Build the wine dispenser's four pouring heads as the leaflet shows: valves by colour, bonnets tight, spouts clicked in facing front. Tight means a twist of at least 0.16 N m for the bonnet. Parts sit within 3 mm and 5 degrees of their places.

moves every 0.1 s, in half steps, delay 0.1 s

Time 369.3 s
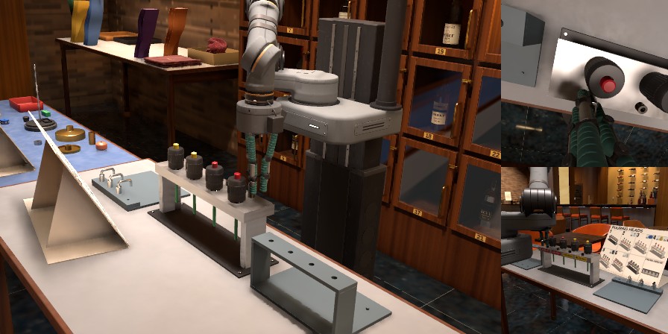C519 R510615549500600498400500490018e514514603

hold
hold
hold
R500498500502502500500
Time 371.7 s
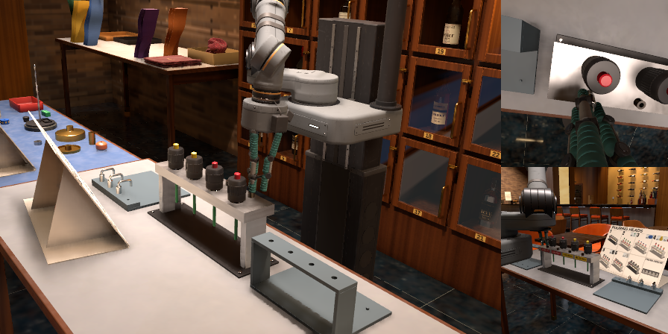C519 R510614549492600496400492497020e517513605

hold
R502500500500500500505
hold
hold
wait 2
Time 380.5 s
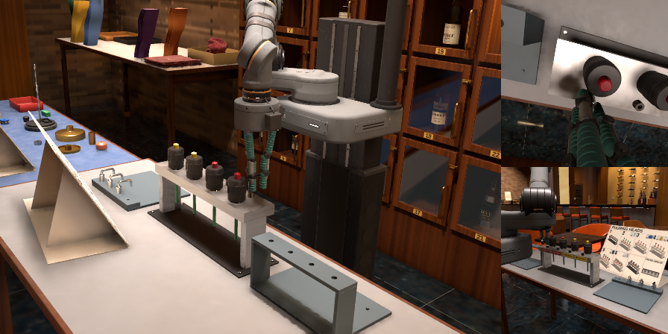C519 R510613549502600500400502491019e513514602

hold
R498502500
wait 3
R498502500
R498504500
hold
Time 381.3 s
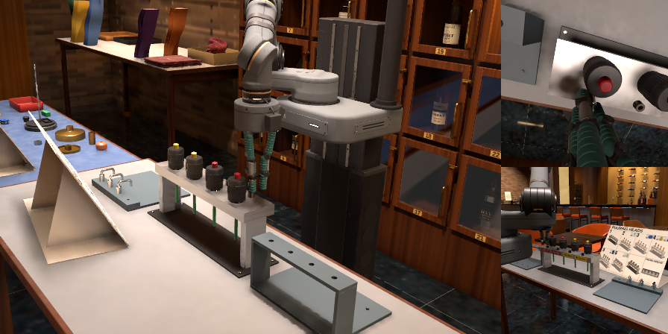C519 R510613549502600500400502491019e513515602

hold
hold
R498502500
R498504500
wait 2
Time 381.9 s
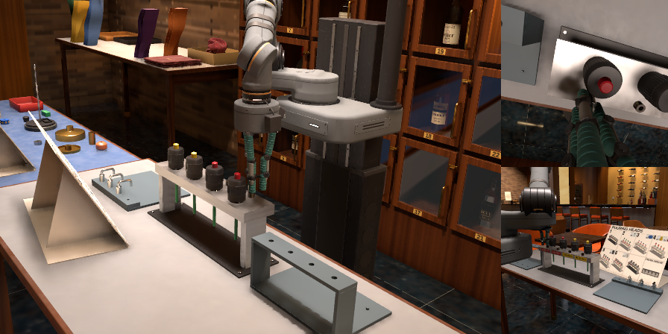C519 R510614549502600500400502491019e513515602

R500506500
R500508500
R500508500
R500510500
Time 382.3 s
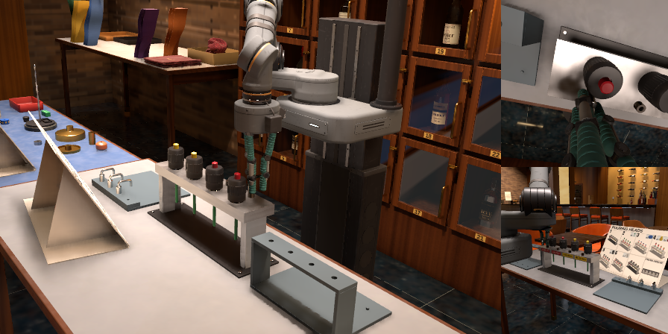C519 R510614549501600500400501491019e513515602

hold
hold
R500512500
R500514500
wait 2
R500510502
R500506502
R500504502
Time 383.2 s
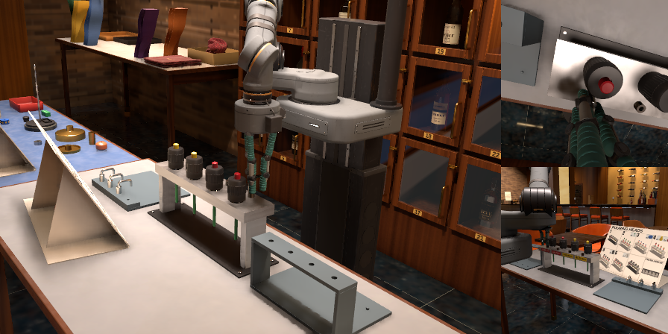C519 R510614549501600500400501491019e513515602

R500500500
hold
R500498500
hold
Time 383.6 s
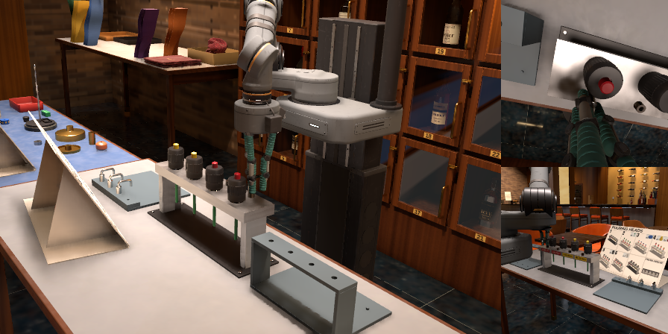C519 R510614549502600500400502491019e513515602

hold
R500500500
R500502500500502500514
R500502500500500500508
R500502500500500500500
hold
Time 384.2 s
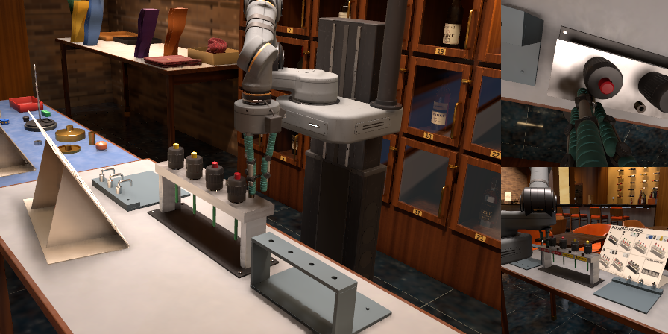C519 R510614549502600500400502491026e513515602

hold
hold
R500488500
R500476500
R500466502
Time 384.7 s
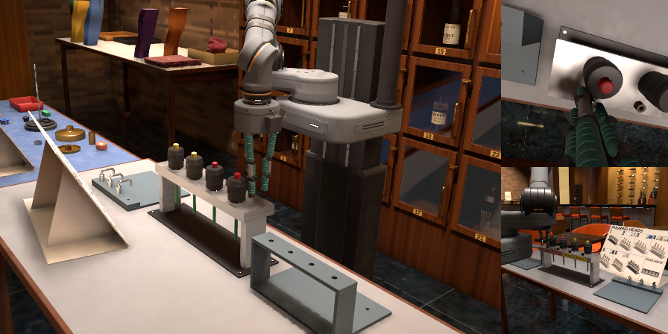C519 R510613549502600500400502491027e513514602

R500460502
R502452500
R500448502500500500505e501484514
R486460518
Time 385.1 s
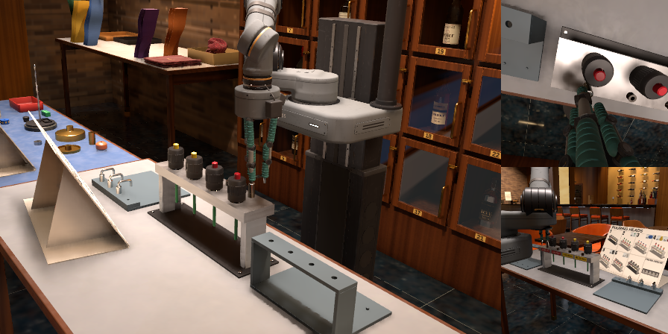C519 R510604549502600500400502491027e513510604

R471476540
R453488559
R440496573
R434498583
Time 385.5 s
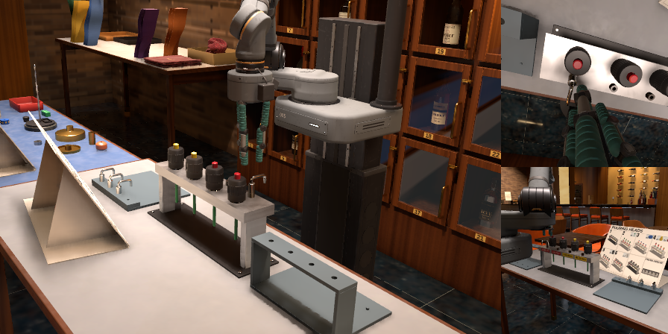C519 R504598557501600499400501491032e511505613

R433498585
R431498587502502501500
R433500585
R433500585500500502500e485492557
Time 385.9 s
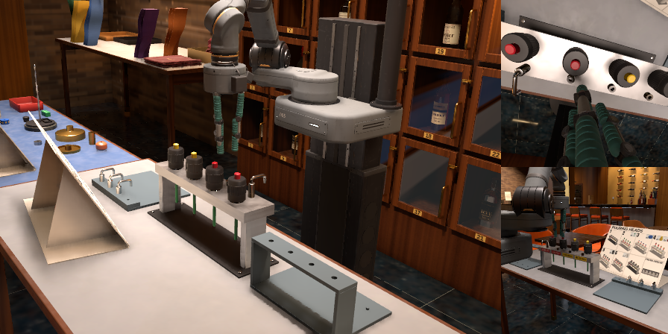C519 R489598575501600499400501492032e506500627

R435502584e487496557
R433502587e485496553
R430502583
R425504579502500501500
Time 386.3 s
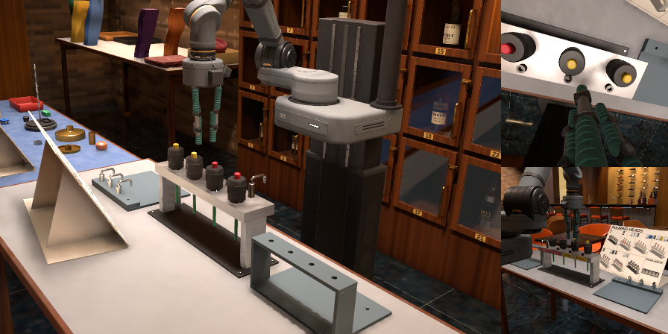C519 R473598597501600499400501492032e502499642

R421508573
R414514561
R407518548
R403522543
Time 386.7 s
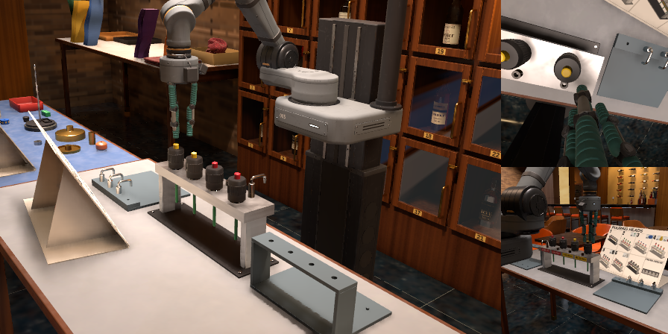C519 R457599610501600499400501491032e495500646

R405524542
R410530537
R417538531e445546503
R426548527
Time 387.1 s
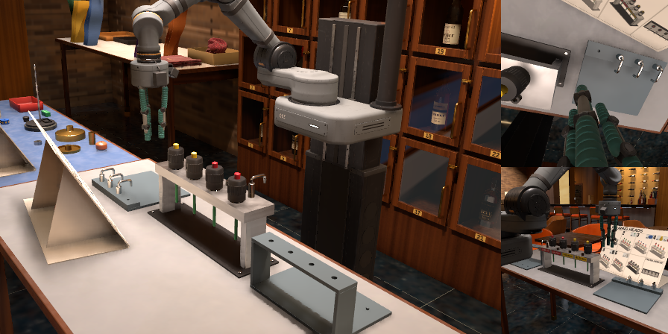C519 R435606620501600500400501491032e478510648

R434556525
R439560519
R442564517
R453566512
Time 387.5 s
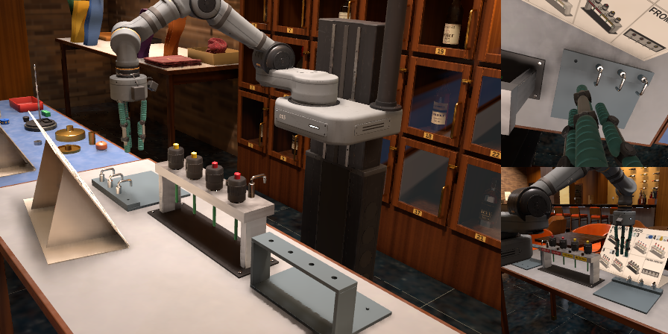C519 R420618626501600500400501491032e467521647

R467568506
R482566502
R494564500
R500550498
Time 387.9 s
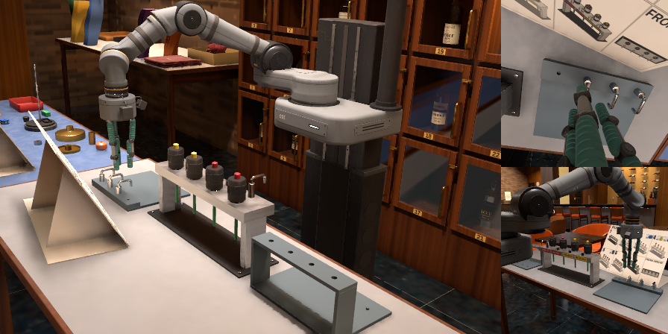C519 R414633628501600500400501491032e460531646

R500536498
R500526498e500524502
R500522500e500520502
R500522502
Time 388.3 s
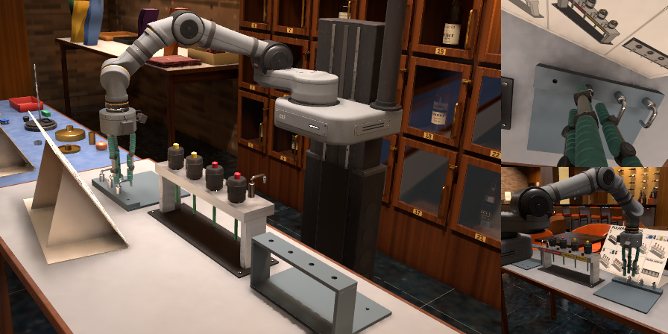C519 R414640627500600500400500491032e460535646

R498522499
R498520499
R500520500
R500520500
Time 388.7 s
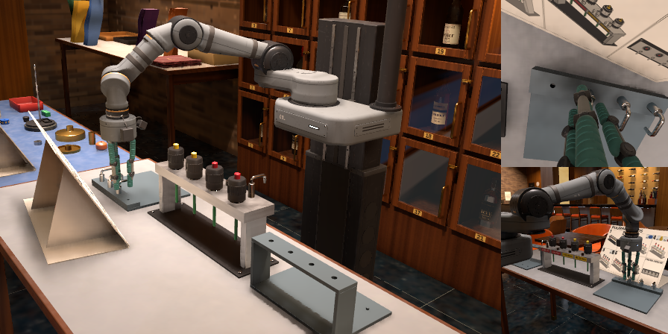C519 R414646628500600500400500491032e458539646

R500518500
R500510498
hold
hold
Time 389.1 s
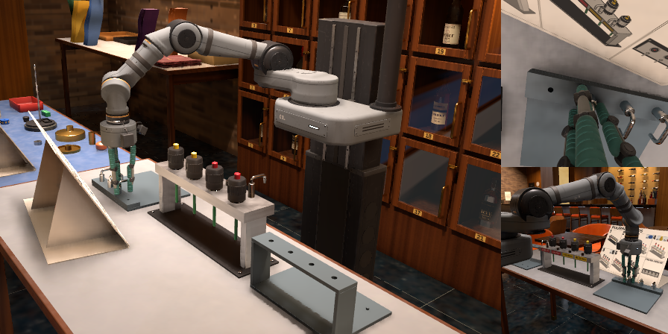C519 R414649627500600500400500491032e458540645

hold
R500502502500502500495
R500502502500502500491
R500502502500500500500
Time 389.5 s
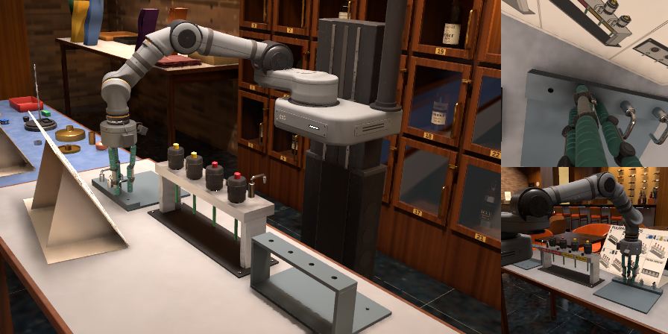C519 R414649628500600500400500492029e458540645

hold
R500500500
R500500500500500500491
hold
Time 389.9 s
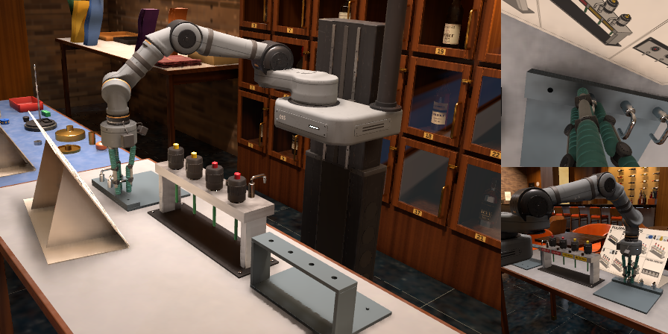C519 R414649628500600500400500492021e458541645

hold
hold
hold
R500500500500500500504
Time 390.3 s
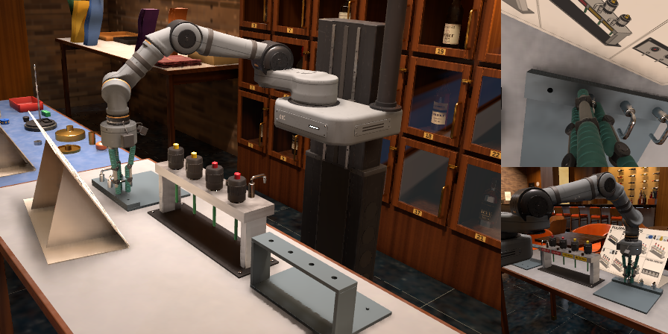C519 R414649628500600500400500492019e458541645

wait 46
R502492500
R502484500
R500480502
R500478502
R500468500
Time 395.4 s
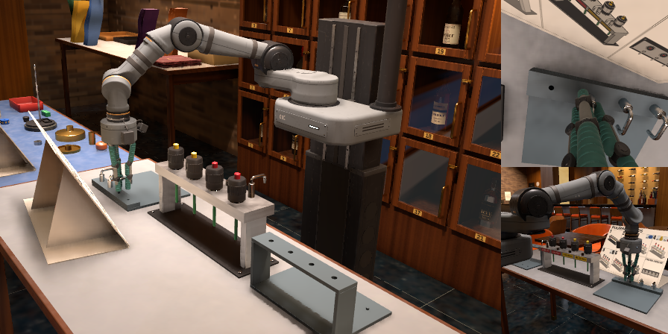C519 R414646628500600500400500492019e459538646

R500456498
R503444497
R511436495
R526428489
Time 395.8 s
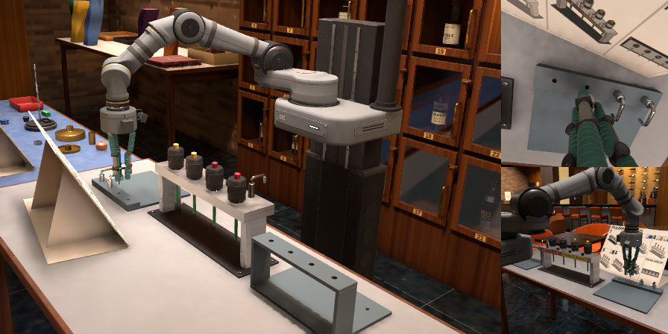C519 R414637628500600500400500492019e461532646

R539424484
R547420482e546444503
R553420483e551446506
R564428484
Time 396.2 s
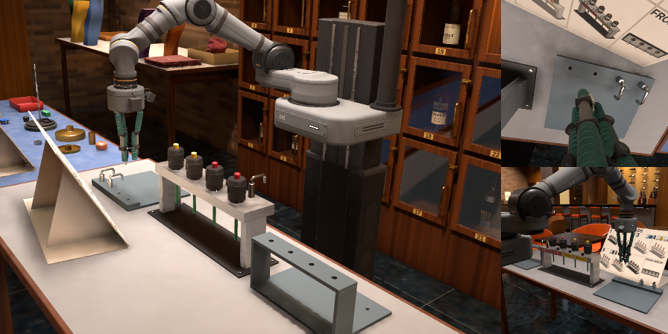C519 R421620624499600500400499492019e470519647

R576440483
R586450482
R591458485
R591464483
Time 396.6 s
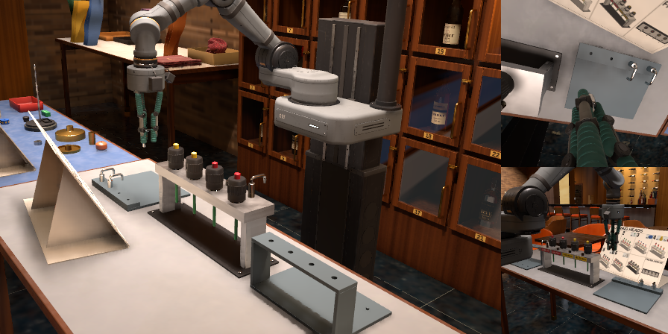C519 R440605620499600500400499492019e487504650

R590468473
R585478454
R579488435
R572494418
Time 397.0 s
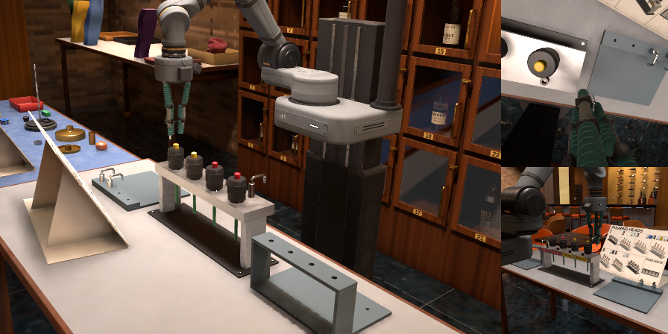C519 R457599615499600500400499492019e497499649

R568498411501500498500e518508450
R567498413501500498500e519510452
R570498417e519508452
R568498419
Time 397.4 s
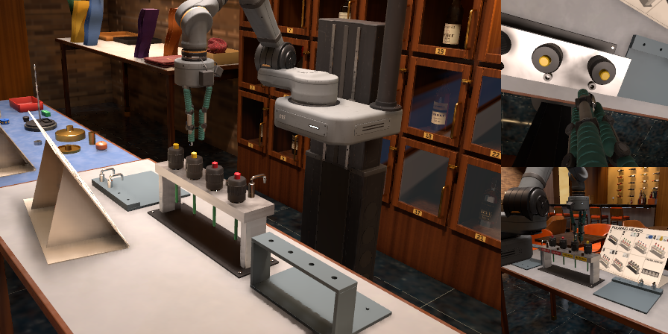C519 R474598594500600501400500492019e503499637

R565502422500500498500
R561504423
R558506426
R548506436
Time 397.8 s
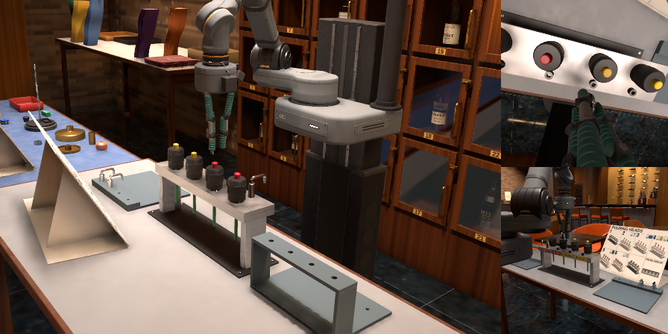C519 R488599577501600502400501492019e506502625

R539504451
R525508469
R514514482
R506520490
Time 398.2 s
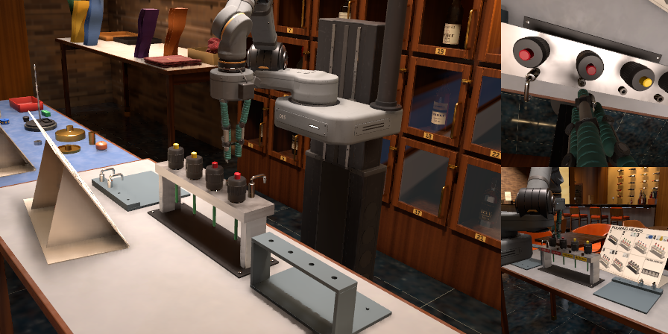C519 R495600568501600502400501492019e508503619

R503524497
R500524500
R500520502e502514500
R500518502
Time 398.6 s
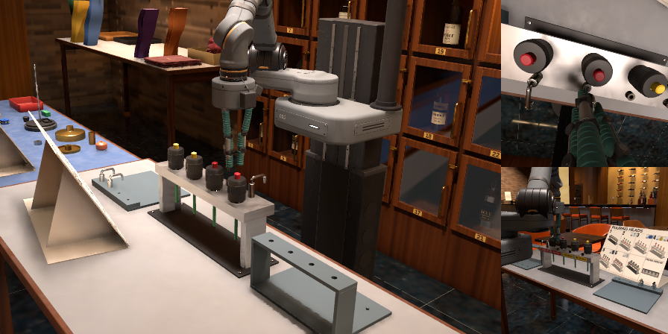C519 R496605566501600501400501492019e508506617

R500514502
R500512500
R498510500
R500508500
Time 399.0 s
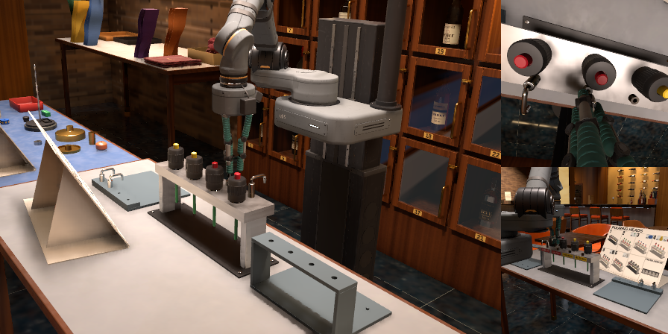C519 R496609567501600501400501492019e508508617

R500508500
hold
hold
hold
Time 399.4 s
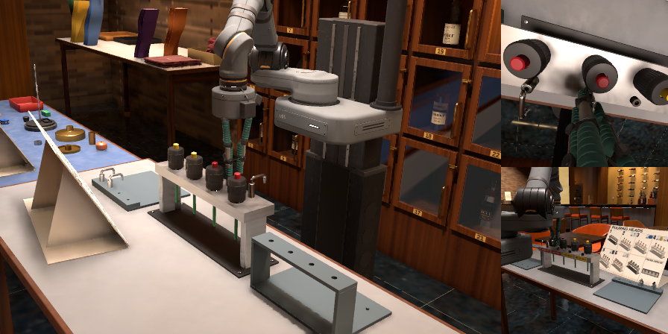C519 R496610567501600501400501492019e508508616

hold
R500502500
R500504500
R502506500
R502506500
R500508500
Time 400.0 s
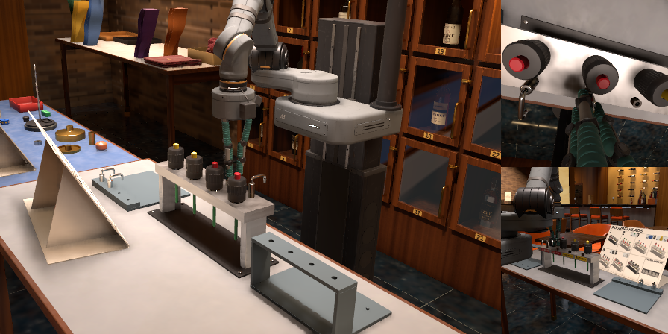C519 R496611567501600501400501492019e508509616

R500508500
R500506500
hold
hold
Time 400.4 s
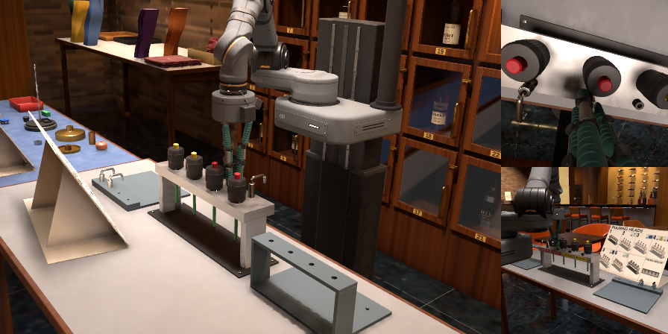C519 R496613567501600501400501492019e508510615

hold
R500502500
R498506500
R498506500
R500506500
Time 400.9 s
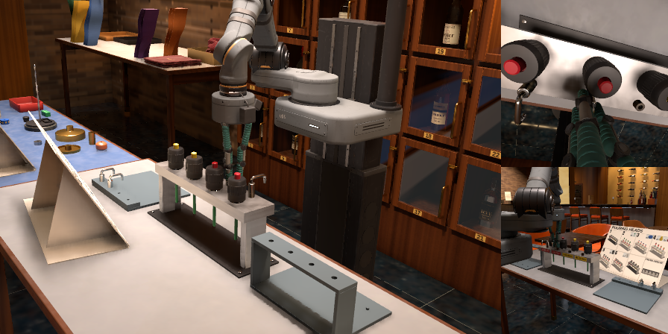C519 R496614567501600501400501492019e508510615

R500508500
R500510502
R500512500
R500514500
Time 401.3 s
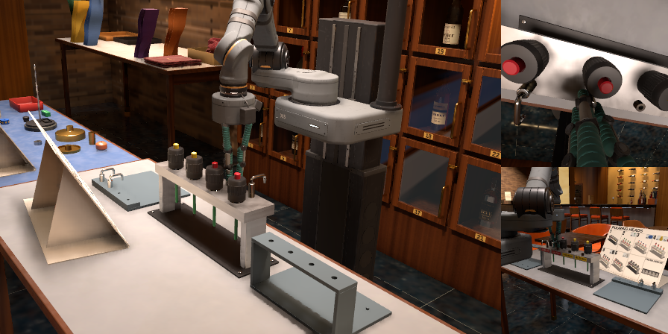C519 R496614567501600501400501492019e508510615

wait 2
R500512500
R500508502
R500504502
R500502500
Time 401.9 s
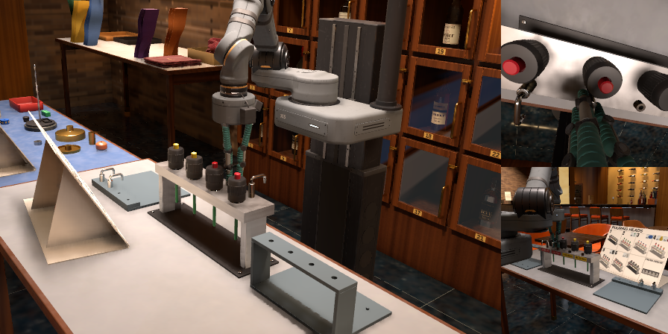C519 R496614567501600501400501492019e508510615

R500498500
hold
hold
R502498500
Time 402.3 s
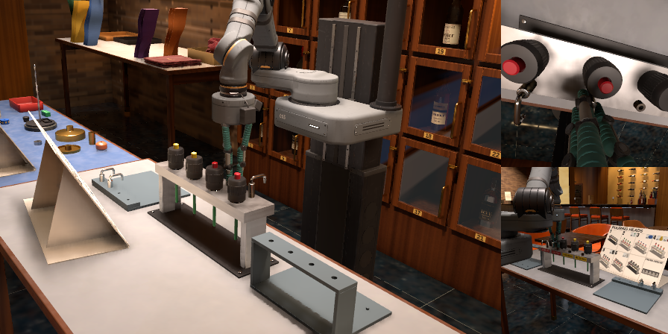C519 R496614567501600501400501492019e508510615

R502500500500500500514
R502500500500500500508
hold
hold
hold
